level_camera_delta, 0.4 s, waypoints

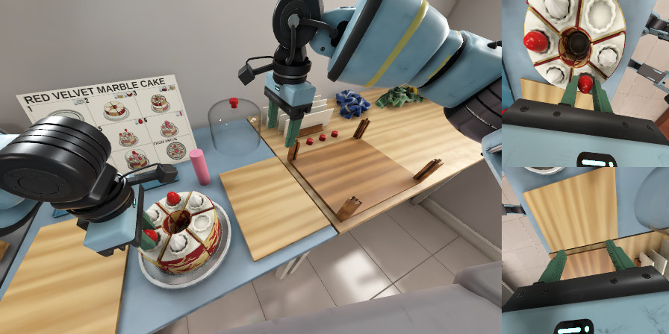R 73 236 345, -1 100 -1, -39 0 92, 75. L -203 332 131, 0 100 0, 36 0 -93, 27. Base. Camera 462, 0 72 69, 100 0 0

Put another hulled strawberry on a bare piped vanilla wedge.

R500500500 L500509500500500500494 B500500500
